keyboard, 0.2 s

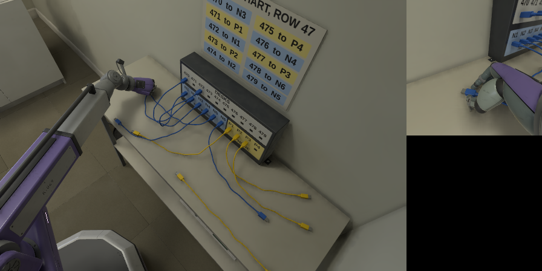R -214 857 876, 4 77 64, 100 0 -6, 2, tips 15 32 121, 16 62 122, 6 36 86, -9 31 78, -18 32 70. Base. Camera 873, 4 82 56, 100 -5 0

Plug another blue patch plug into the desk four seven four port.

> a1 x2 thumb -1 -1 0 index 0 1 -1 middle 0 1 1 ring 0 1 3 little 0 0 2
